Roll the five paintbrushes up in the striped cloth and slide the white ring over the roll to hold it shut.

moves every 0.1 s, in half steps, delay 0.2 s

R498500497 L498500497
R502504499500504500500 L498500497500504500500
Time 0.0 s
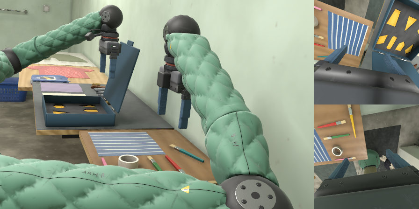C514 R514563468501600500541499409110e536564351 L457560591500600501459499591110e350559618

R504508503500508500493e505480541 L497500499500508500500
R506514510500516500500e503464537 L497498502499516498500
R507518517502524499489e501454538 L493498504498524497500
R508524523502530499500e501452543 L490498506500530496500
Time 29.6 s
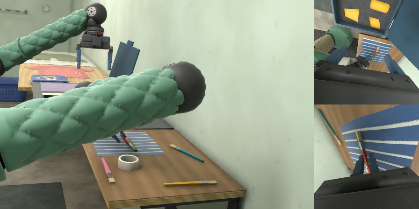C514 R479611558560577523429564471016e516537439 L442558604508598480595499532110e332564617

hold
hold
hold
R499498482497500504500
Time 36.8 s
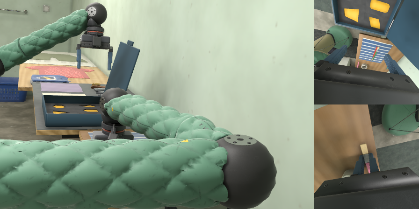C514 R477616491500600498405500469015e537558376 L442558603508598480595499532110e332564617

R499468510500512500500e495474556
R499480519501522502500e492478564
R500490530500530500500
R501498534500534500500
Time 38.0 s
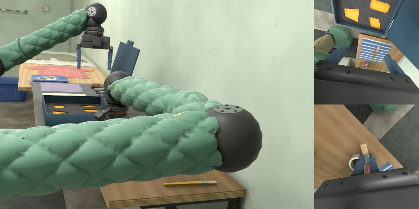C514 R477607509500600499404500529015e535549391 L442558603508598480595499532110e332564617

R500502537502538499500
R498502538502538499500
R497500536502538499500
R497500536502538499500e478490579
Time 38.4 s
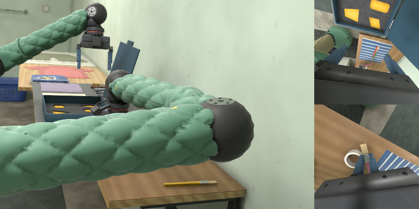C514 R477608517499600499416500555015e533548399 L442558604508598480595499532110e332564617

R499500535500536500500e477490577
R499500535500536500500
R502502536500538500500
R501500538502538499500
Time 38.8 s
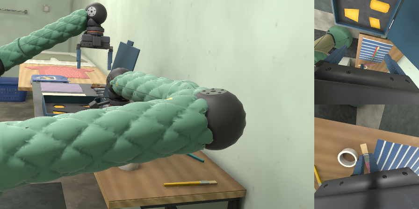C514 R476607525499600499435500576015e531545407 L442558603508598480595499532110e332564617

R498500538502538499500
R498500538502538499500
R499502535500538500500
R499504535500538500500
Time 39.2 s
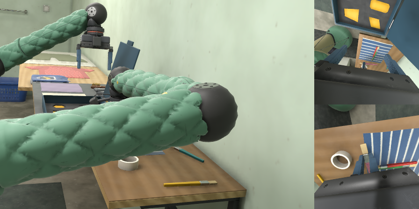C514 R476608533499600499456500590015e529544414 L442558604508598480595499532110e332564617

R497502536502538499500
R499500535502538499500
R499500535500538500500
R499500535500538500500
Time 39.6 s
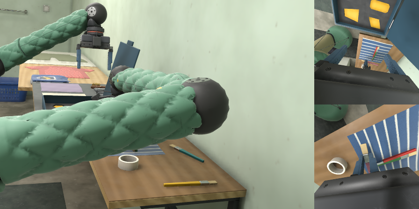C514 R476608541499600500483500599015e526542421 L442558604508598480595499532110e332564617

R498502538502538499500
R500502537502538499500
R499500535500538500500
R497500536500538500500
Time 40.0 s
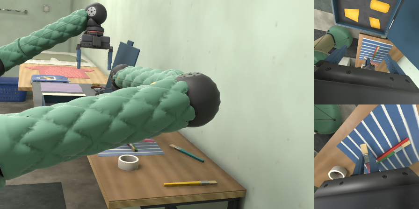C514 R476608551499600500515500599015e522541428 L442558604508598480595499532110e332564617

R498500538502538499500
R501502538502538499500
R500502537502536499500
R499502535502536499500
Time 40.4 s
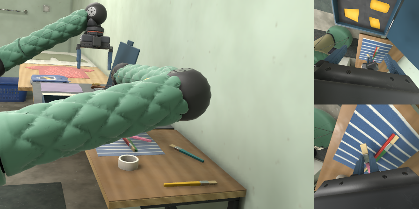C514 R475608559499600500543500590015e518540435 L442558604508598480595499532110e332564617

R499502535500538500500
R500504532500538500500
R499504528502536499500
R499508519502536499500
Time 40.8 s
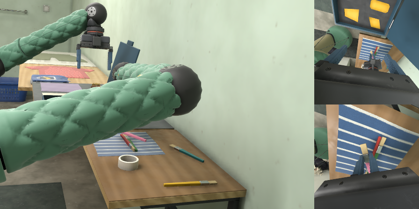C514 R475609568499600500567500575015e514539442 L442557604508598480595499532110e332564617

R501514511501536502500
R500520504501534502500e466512554
R498522501500532500500e451470555
R492518498500522500500e426422560
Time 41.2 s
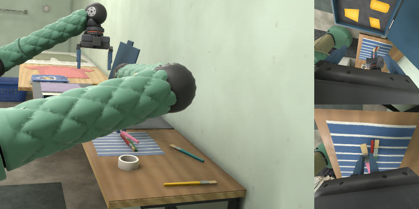C514 R475611572499600501584500554015e511539446 L442557603508598480595499532110e332564617

R498512497500516500500e411404561
R505506497502510499500e431448557
hold
R504506495
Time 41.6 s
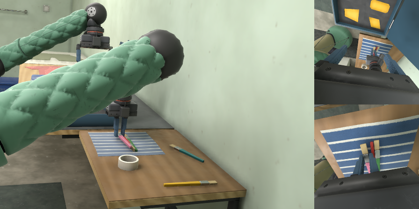C514 R474614573500600501592500540015e502521450 L441557604508598480595499532110e332564617

hold
hold
hold
hold
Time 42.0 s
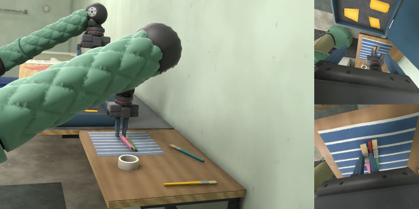C514 R475615573499600502592500539015e501518450 L442558603507598480595499532110e332564617

hold
R501502497500500500490
R501500497
R501500497500500500515
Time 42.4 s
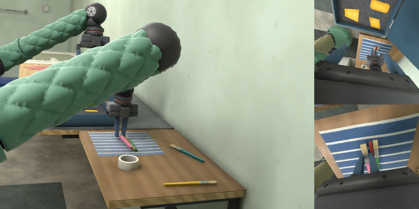C514 R475615573500600501592500539015e500518450 L442557604508598480595499532110e332564617

R501500497500500500508
hold
R501500497500502500497
hold
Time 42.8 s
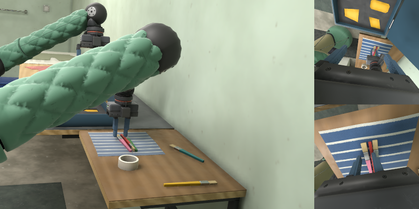C514 R475615573499600501592500539028e500518450 L442558604508598480595499532110e332564617

R501500497500500500497
hold
hold
hold
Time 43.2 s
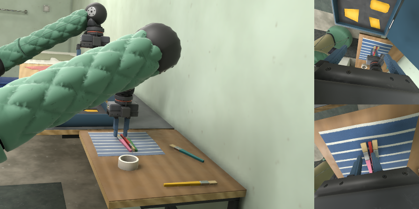C514 R475615573499600501592500539027e500518450 L442558604508598480595499532110e332564617

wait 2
R500500496
R500494496499500498503
R501486497
R501482497
R501482497
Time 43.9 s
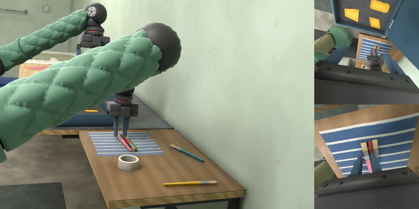C514 R475614573499600501592500539024e500518450 L442558604508598480595499532110e332564617

R501488497501500502503
R501494497500500500503
R501500497500500500497
hold
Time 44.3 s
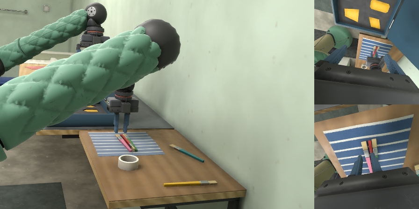C514 R475610573499600501592500539026e500516449 L442557603508598480595499532110e332564617

hold
R500500496
hold
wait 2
R512496489500496500500
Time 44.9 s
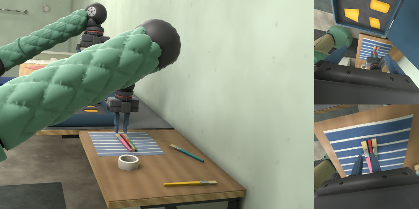C514 R475610573499600501592500539023e500516449 L442557603508598480595499532110e332564617

R524490477500490500503
R540484461502480499500
R550480447500472500500
R555482439500468500500
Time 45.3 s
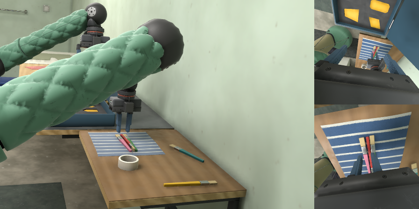C514 R478609570499600501590500544026e502516447 L442558604508598480595499532110e332564617

R553490436500468500500
R552498437500468500500
R553502436499466498505
R552502434499466498500
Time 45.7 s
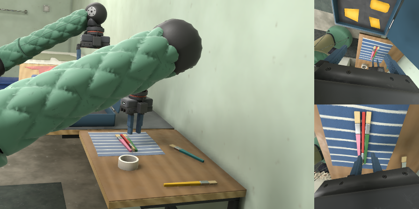C514 R488606559499600501579500561026e510515434 L442557603508598480595499532110e332564617

R552502432500466500500
R552504434498466501497
R553504436498466501500
R554504438500466500500
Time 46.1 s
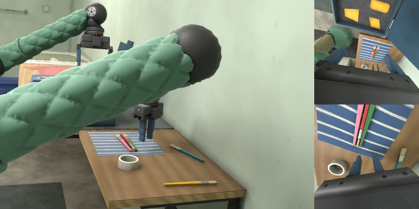C514 R501606543499600501559500581031e518517419 L442557603508598480595499532110e332564617

R553504438500468500500
R553502438500468500500
R553502438500468500500
R553502436500466500505
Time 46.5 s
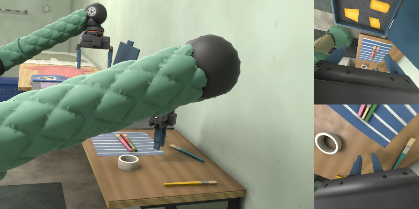C514 R511607532499600500539500592028e524521405 L442557603508598480595499532110e332564617

R554502433499466498503
R552502434499468498500
R549502436500468500500e507516487
R551502439500466500500e508516489
